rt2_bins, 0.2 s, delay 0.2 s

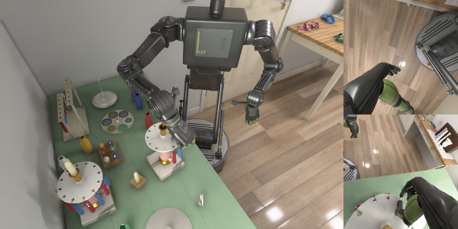R 554 -103 965, -4 -22 -97, 20 95 -22, 4, tips 18 33 106, 18 58 108, 6 45 63, -10 43 56, -22 41 51. L 85 268 698, -78 7 -62, -62 -19 76, 96, tips 15 12 123, 21 -106 124, 4 -106 125, -13 -107 122, -28 -104 102. Base. Camera 1026 -65 1630, -68 -10 -73, -13 99 -1

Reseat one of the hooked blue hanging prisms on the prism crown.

0 128 128 128 128 128 128 219 128 125 127 128 132 128 128 128 131 128 127 131 128 127 128 128 128 128 128 128 128 0 128 128 128 128 128 128 128 128 128 128 128 128 128 128 128 128 128 128
